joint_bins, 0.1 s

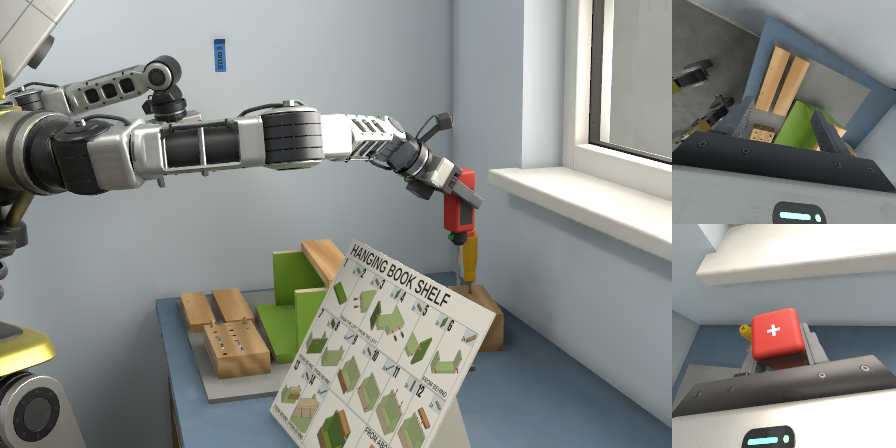R joints 105 67 -112 79 -128 44 60, 617 -532 284, 73 -36 -58, -45 -89 -1, 42. L joints 92 18 -76 85 81 -100 -55, 504 47 298, 17 0 -98, 85 -50 15, 80. Torso joints 443. Base. Camera -850 -1305 613, 79 57 -22, 58 -81 -3

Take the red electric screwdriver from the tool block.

135 146 132 147 134 132 112 73 128 128 128 128 128 128 128 186 128 128 128 128
